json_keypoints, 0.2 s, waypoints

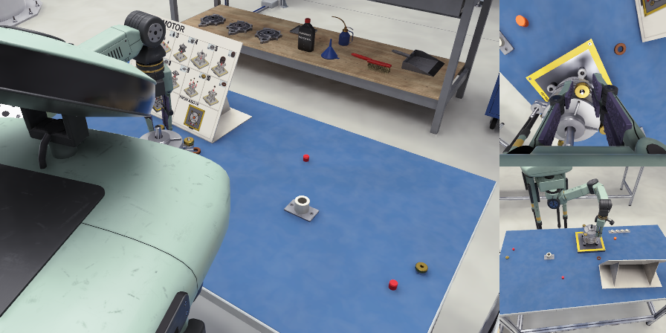R 702 197 158, 0 0 -100, 69 -72 0, 31. Base. Camera -195 -334 796, 76 24 -61, 30 -95 0
{"arm": {"points": [702.0, 197.5, 278.3, 684.9, 215.7, 158.3, 719.9, 179.3, 158.4]}, "base": [0.0, 0.0, 0.000]}

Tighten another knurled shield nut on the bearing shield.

{"arm": {"points": [700.8, 198.1, 278.7, 680.4, 212.6, 158.6, 721.9, 183.9, 158.7]}}
